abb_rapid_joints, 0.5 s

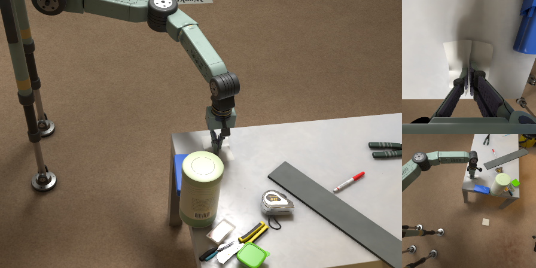R joints 14 88 94 60 90 85 17, 700 -454 468, 0 0 -100, -100 2 0, 2. Torso joints 345. Camera 310 -1668 1800, 19 68 -71, 98 -19 7
MoveAbsJ [13.6,87.6,94.4,60.2,90.0,84.9,16.9], vmax, fine, tool0;
g_MoveTo 2.1;
Set_torso [344.5];

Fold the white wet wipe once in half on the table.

MoveAbsJ [13.3,90.2,93.0,61.1,88.4,87.5,16.6], vmax, fine, tool0;
g_MoveTo 5.2;
